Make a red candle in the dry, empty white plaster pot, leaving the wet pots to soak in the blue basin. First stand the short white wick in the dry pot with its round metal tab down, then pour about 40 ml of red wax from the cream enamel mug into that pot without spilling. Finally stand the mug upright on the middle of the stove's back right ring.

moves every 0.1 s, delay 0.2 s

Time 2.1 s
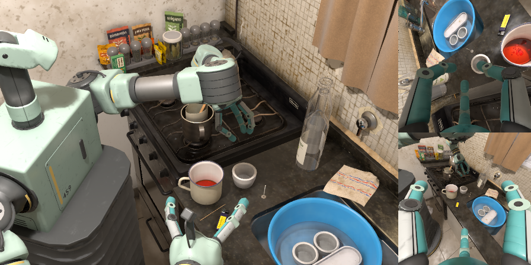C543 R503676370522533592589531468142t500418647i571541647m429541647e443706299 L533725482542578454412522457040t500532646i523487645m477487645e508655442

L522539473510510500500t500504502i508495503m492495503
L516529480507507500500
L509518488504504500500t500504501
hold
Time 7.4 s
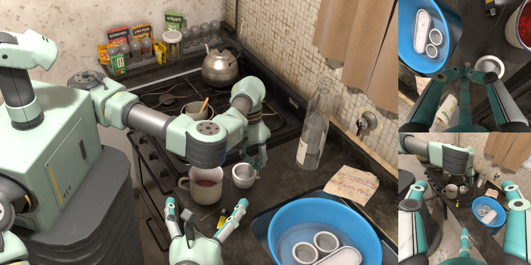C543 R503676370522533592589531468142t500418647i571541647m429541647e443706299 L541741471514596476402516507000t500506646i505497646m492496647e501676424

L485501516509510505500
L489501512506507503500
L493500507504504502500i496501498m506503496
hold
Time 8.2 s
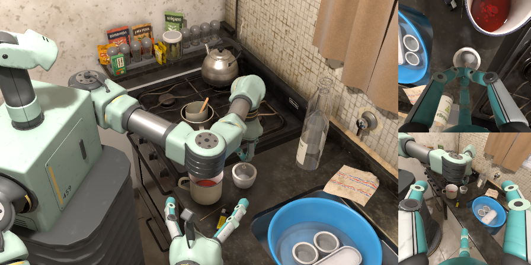C543 R503676370522533592589531468142t500418647i571541647m429541647e443706299 L534741479503599489403506525000t500506646i506497646m492495646e501682423

L500512502498500498500
L500523502
L499530502497500498500
L499533501
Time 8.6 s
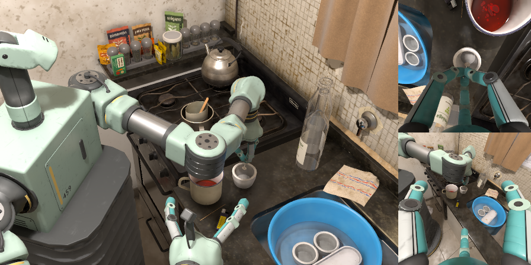C543 R503676370522533592589531468142t500418647i571541647m429541647e443706299 L534744479504599488403507525000t500506646i506497646m492495646e501683423

L499530501
L499522501
L499514501500500499500
hold
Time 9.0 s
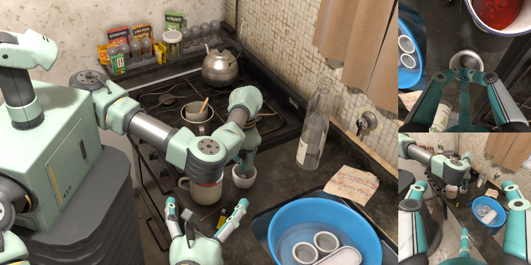C543 R503676370522533592589531468142t500418647i571541647m429541647e443706299 L534754479505599486404508525000t500506646i506497646m492495646e501689425

hold
hold
Li496500498m506504496
hold
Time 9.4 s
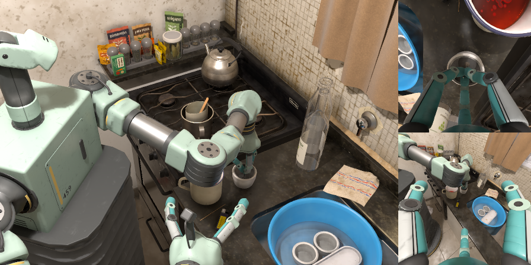C543 R503676370522533592589531468142t500418647i571541647m429541647e443706299 L534755479506599486404509525000t500506646i506497646m492495646e500690425

hold
hold
Le504483502
Le506470503
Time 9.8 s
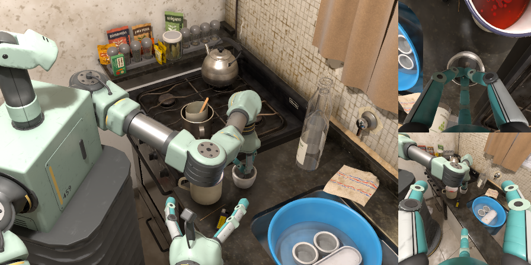C543 R503676370522533592589531468142t500418647i571541647m429541647e443706299 L534755479506599486404509525000t500506646i506496646m492496646e500690424

Le509457507
Re500499500 Le509452509
L499499501e509450513
R499499501 Le508451515
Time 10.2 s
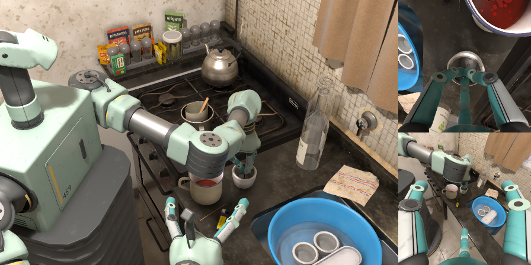C543 R503676370522533592589531468142t500418647i571541647m429541647e442705299 L535755479506599486404509525000t500506646i506496646m492496646e502680426

Le508449521
Le507450524
Le506450528
Lt500498499i497501499m505503498e505454530
